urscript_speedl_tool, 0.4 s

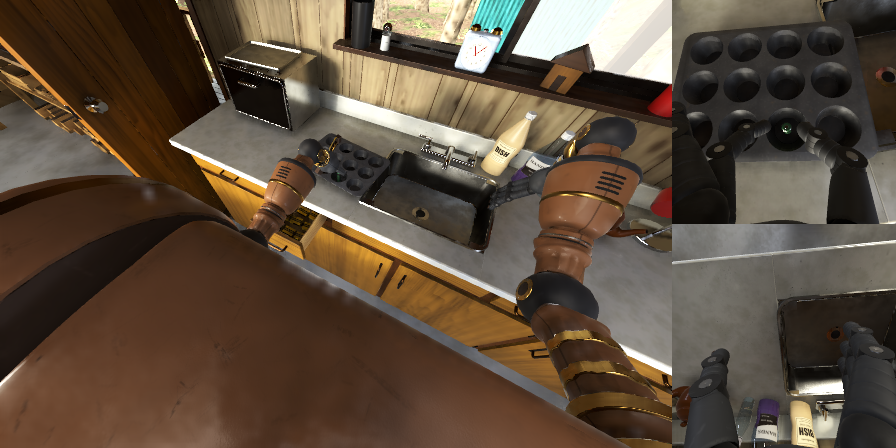R 522 513 381, 0 100 0, -87 0 49, 126, tips 0 -75 145, 23 74 147, 0 74 147, -23 74 147. L 6 641 687, 36 77 53, 74 12 -66, 30, tips 0 25 145, 23 -102 129, 0 -23 146, -23 -102 129. Camera 881, 0 84 55, 100 0 0

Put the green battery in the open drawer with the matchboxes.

speedl(in_tool([0.000, 0.000, 0.000, 0.00, 0.00, 0.00]), a=5) # right
rq_move(0) # right
set_thumb([0.000, 0.000, 0.000]) # right
set_index([0.000, 0.000, 0.000]) # right
set_middle([0.000, 0.000, 0.000]) # right
set_ring([0.000, 0.000, 0.000]) # right
speedl(in_tool([-0.046, 0.013, 0.065, 0.01, -0.01, -0.02]), a=5) # left
rq_move(195) # left
set_thumb([0.000, 0.000, 0.000]) # left
set_index([0.000, 0.000, 0.000]) # left
set_middle([0.000, 0.000, 0.000]) # left
set_ring([0.000, 0.000, 0.000]) # left
